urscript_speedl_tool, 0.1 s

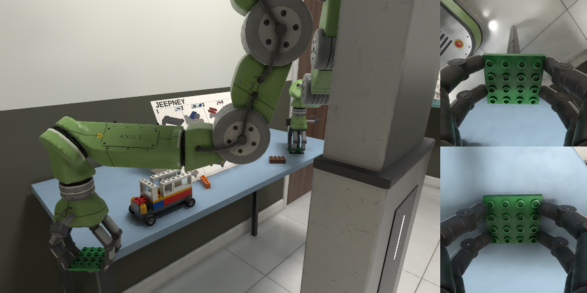R 339 394 1193, 0 100 1, -3 1 -100, 52, tips 19 -34 147, 18 34 146, -18 34 146, -18 -34 147. L -271 403 485, 0 100 0, -100 0 2, 58, tips 18 37 146, 18 -37 146, -18 -37 146, -18 37 146. Base. Camera 413, 0 31 95, 100 0 0

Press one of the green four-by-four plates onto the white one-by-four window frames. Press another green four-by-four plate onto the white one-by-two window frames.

speedl(in_tool([0.000, 0.000, 0.000, 0.00, 0.00, 0.00]), a=5) # right
rq_move(154) # right
set_thumb([0.000, 0.000, 0.000]) # right
set_index([0.000, 0.000, 0.000]) # right
set_middle([0.000, 0.000, 0.000]) # right
set_ring([0.000, 0.001, -0.011]) # right
speedl(in_tool([0.000, 0.000, -0.020, 0.00, 0.00, 0.00]), a=5) # left
rq_move(169) # left
set_thumb([0.000, 0.000, 0.000]) # left
set_index([0.000, 0.000, 0.000]) # left
set_middle([0.000, 0.000, 0.000]) # left
set_ring([0.000, 0.000, 0.000]) # left
set_base([0.000, 0.000, 0.00])
